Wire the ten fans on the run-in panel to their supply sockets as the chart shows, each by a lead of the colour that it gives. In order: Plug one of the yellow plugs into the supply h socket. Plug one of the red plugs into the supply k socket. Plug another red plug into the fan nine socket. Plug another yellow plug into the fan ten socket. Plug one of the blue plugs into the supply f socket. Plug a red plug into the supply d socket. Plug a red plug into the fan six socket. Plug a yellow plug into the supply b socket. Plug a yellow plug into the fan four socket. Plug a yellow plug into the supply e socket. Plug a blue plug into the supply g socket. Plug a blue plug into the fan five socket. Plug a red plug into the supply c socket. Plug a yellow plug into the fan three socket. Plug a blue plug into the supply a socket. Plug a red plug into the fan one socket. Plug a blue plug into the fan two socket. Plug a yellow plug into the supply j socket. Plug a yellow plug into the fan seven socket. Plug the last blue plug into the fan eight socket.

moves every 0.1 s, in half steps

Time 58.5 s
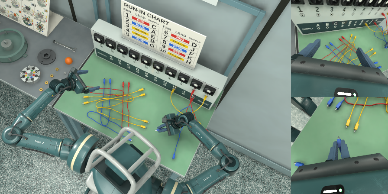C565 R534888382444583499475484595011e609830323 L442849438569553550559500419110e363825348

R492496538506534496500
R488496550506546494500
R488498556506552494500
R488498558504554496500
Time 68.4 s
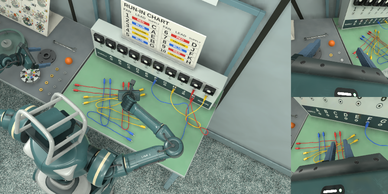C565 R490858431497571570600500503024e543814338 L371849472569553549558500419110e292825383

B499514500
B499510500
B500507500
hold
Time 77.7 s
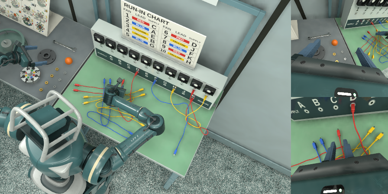C565 R477888451519571568596501473024e525830369 L367849474569553549558500419110e288825385

R518534562e482516520
R514538556e480520522
R510538544
R506536530
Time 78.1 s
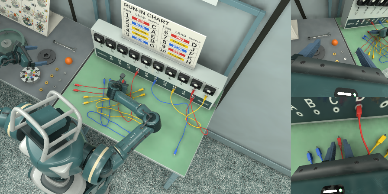C565 R480896461518571568596500474024e521834373 L366849475569553549558500419110e288826385

R504526520
R502516510
R502506504
hold
hold
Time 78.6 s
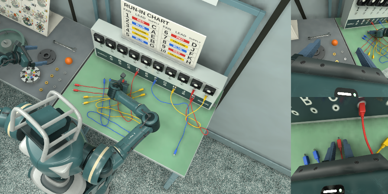C565 R480899463518571568596500474024e520836375 L367849475569553549558500419110e288826385

R500500500500500500476
hold
hold
hold
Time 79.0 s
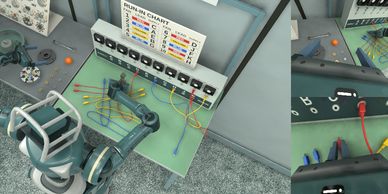C565 R480899463518571568596500474011e520836375 L367849475569553549558500419110e288826385

hold
hold
R502486498
R504470494
R518448486500502502500
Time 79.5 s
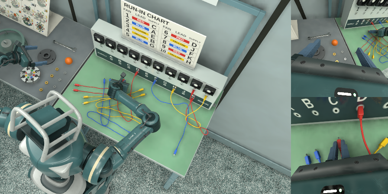C565 R480896463518571568596500474011e521835374 L367849475569553549558500419110e288826385

R532436480500506506500
R552428474500508510500e538458456
R568432470500510512500e544458442 Le500494500
R578434468502510512500e544466434
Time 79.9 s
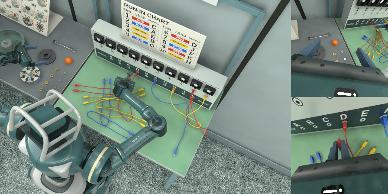C565 R491881458517572567595507468011e529826364 L367849475569553549558500419110e288824385

R580438466504512510500e542476428
R584434468506512510500e536474428
R586442472506512510500
R586452480506510510500
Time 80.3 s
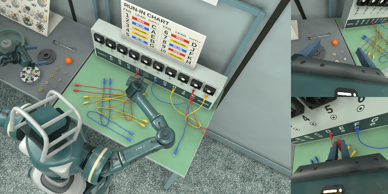C565 R509868451518571569591515461011e537822349 L367849475569553549558500419110e288825385

R584464490506510508500
R574478504504508506500
R562494516502506502500
R540506520
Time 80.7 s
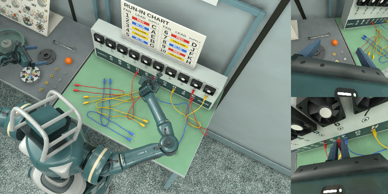C565 R525863451518569570587521456011e540822342 L367849475569553549558500419110e288825385

R520510518
R506506510
R502502504
hold
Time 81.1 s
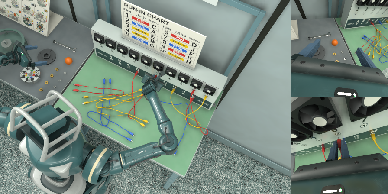C565 R528864454519569570587520456011e539823343 L367849475569553549558500419110e288825385

hold
R502500504500500502500
R506500508
R508500514
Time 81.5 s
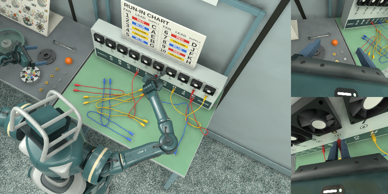C565 R528864455518569570587521456011e539823344 L367849475569553549558500419110e288825385

R508498516
R508498516502500500500
R510500516
R510500516e496492508
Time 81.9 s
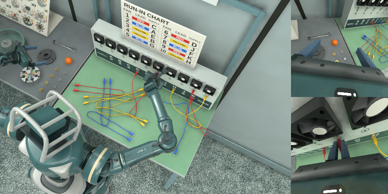C565 R529864457518569570587522456011e538823346 L366849474569553549558500419110e288825385

R510500516e496492508
hold
hold
R504500504
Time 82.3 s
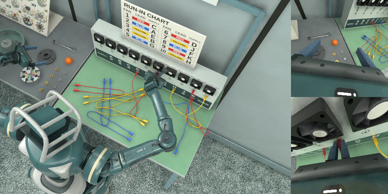C565 R530864458518570570587522456011e538822347 L366849474569553549558500419110e288825385

R500500498
R500500496
R500500498500500500500
R500500498
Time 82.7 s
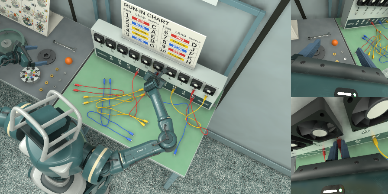C565 R530864458518569570587522456011e538822346 L367849475569553549558500419110e288825385

hold
R500500498500500500514
R500500498500500500513
hold
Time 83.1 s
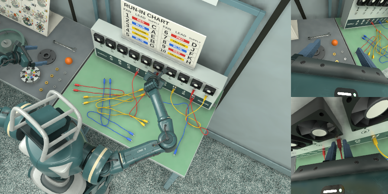C565 R530864458518569570587522456020e538822346 L367849475569553549558500419110e288825385

hold
R500498498
R496490490
R488482480500502500500
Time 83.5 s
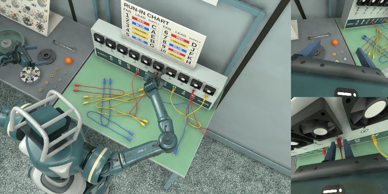C565 R529863456518569570587522456024e538822345 L367849475569553549558500419110e288825385

R472476464498508498500
R450480452496516496500
R428504452494528492500
R412532460492540490500
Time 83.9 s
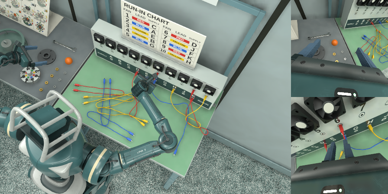C565 R517862447531570564580517442024e538819345 L367849474569553549558500419110e288825385

R408548474490544488500e454490598
R412558482488546488500
R416566486488546490500
R420572488488542492500
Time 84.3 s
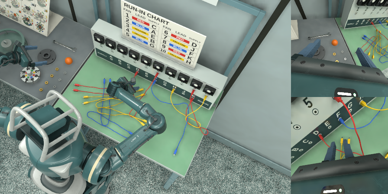C565 R499875443555571544557506418024e526820367 L367849475569553549558500419110e288825385

R442574494490532494500
R466570498494522496500
R488544500
hold
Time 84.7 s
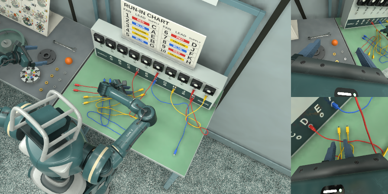C565 R493886442562571533546501411024e515828379 L367849475569553549558500419110e288825385

R500500500
hold
R504502502500500500500
R526512512498504500500
R548524522498508500500
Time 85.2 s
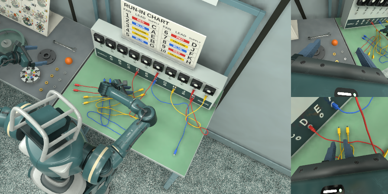C565 R495887443563571532545501411024e515829379 L366849475569553549558500419110e288825385

R558536528498510502500
R554542526500510502500
R542540522500506502500
R530536514500502500500
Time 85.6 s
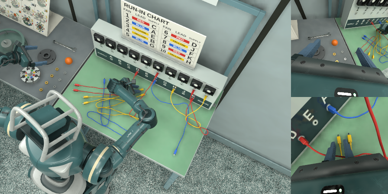C565 R506895449564572527539500408024e516833378 L367849475569553549558500419110e288825385

R518526508500502500500e498506500
R510516504
R504506502
R500504500
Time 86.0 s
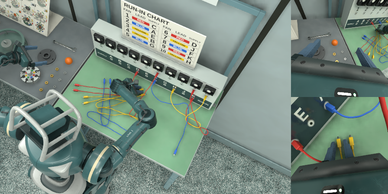C565 R509899450564572526538500407024e516835378 L367849475569553549558500419110e288824385

R500502500500500500476
hold
R500502500
hold
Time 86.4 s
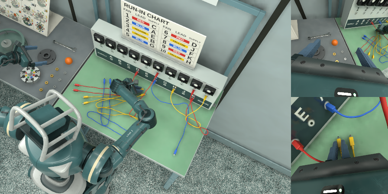C565 R509899450564572527538500407011e515835378 L366849475569553549558500419110e288824385

hold
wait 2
R498488498
R494474500
R486450504500498500500
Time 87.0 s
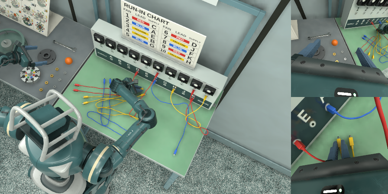C565 R508897450564572526538500407011e516833378 L367849475569553549558500419110e288824385

R474436508500492500500
R454436520498478504500
R434446534496464508500
R416464544496456508500
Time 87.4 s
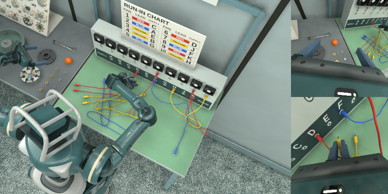C565 R499884454557574535552500414011e515827379 L367849475569553549558500419110e288824385

R410486550496454504500
R410502556500454500500
R412510560506454498500e462502526
R424516562510456496500
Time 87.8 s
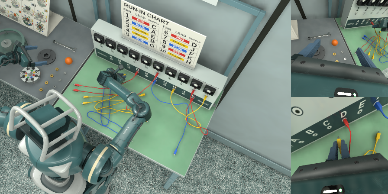C565 R479883466542575551577500437011e507826384 L367849475569553549558500419110e288824385

R440518564510462494500
R464520560506474496500
R484520552504484498500
R498516538
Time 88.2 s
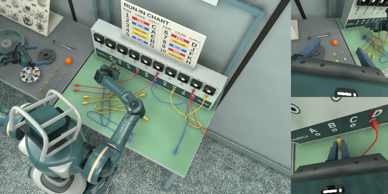C565 R470886477533571562588500453011e500830388 L367849475569553549558500419110e288824385

R506510524
R506504512
hold
hold
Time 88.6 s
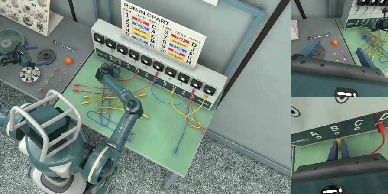C565 R471888482532571563589500455011e498831389 L367849475569553549558500419110e288824385

hold
hold
hold
hold
hold
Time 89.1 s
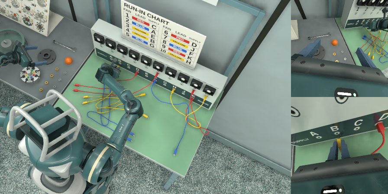C565 R471888482532571563589500455011e498831389 L367849475569553549558500419110e288824385

R500500506
R502500514
R502500518
R506498518
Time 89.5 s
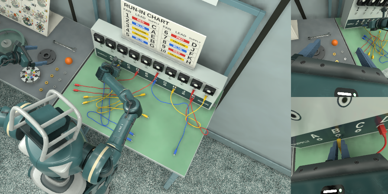C565 R471888484532571563589500455011e497832390 L367849475569553549558500419110e288824385

R508498516
R508500518
R508500520
R510500520
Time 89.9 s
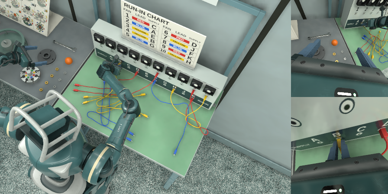C565 R473888486532571562589500454011e495832391 L367849474569553549558500419110e288824385

hold
R506500512
R502500508
R500500502
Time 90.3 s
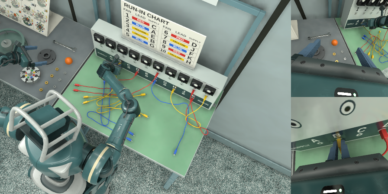C565 R473888486532571562589500454011e495832391 L367849474569553549558500419110e288824385

hold
hold
hold
R500500502500498500514
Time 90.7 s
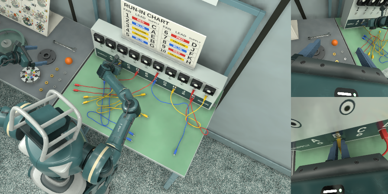C565 R473888486532571563589500455011e495832391 L367849475569553549558500419110e288824385

R500500502500498500513
hold
hold
R498496496
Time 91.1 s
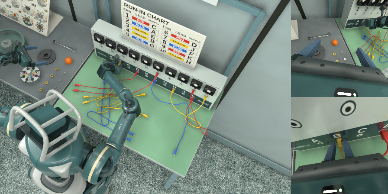C565 R473888487531571563589500455024e495832391 L367849475569553549558500419110e288824385

R494488488
R496476472500504500500
R498464454500512500500
R508460436500524500500
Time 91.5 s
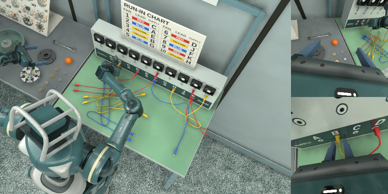C565 R472883481534571562588500452024e499829389 L367849475569553549558500419110e288824385

R520468422500538500500
R534478414500548500500e520476488
R542488414500552500500e516482490
R548496414498554500500
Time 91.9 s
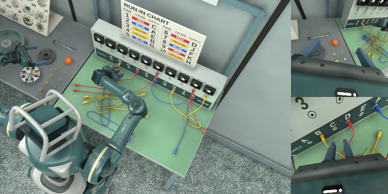C565 R478878463551571549568501427024e504824386 L367849475569553549558500419110e288824385

R550504414498554500500
R554510414498554500500
R554518418498554500500e522502486
R550528430498546500500e514488490
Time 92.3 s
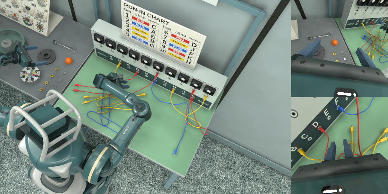C565 R489880446565571526536501407024e509825383 L367849475569553549558500419110e288824385

R542538450500532498500e506480494
R528534472500518500500
R512518488
R502506496498502500500
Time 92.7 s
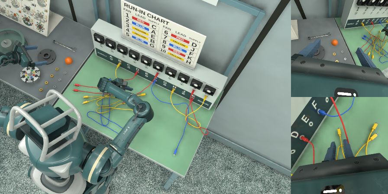C565 R496886438569571515521501402024e510823382 L367849475569553549558500419110e288824385

hold
hold
hold
R516506508500500500503
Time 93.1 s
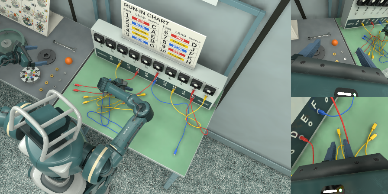C565 R496886438569571515520500402024e510823382 L367849475569553549558500419110e288824385

R530514514500498500503
R540524516500498500495
R544528516
R546530512
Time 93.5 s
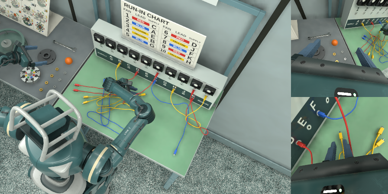C565 R503891442569571515521500402022e512825381 L367849475569553549558500419110e288824385

R542532504500498502500
R536532500
R526530498
R516522500
